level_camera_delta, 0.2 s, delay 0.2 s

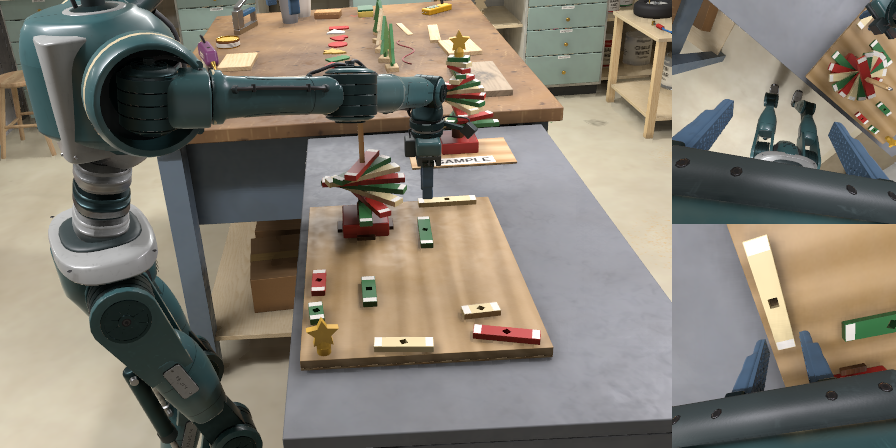R 146 650 1371, -1 100 0, -3 0 -100, 36. L -125 278 1481, 0 100 0, 44 0 -90, 110. Base. Camera 708, -3 47 88, 100 7 0

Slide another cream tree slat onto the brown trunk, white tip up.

R500505501500500500500 L500500500
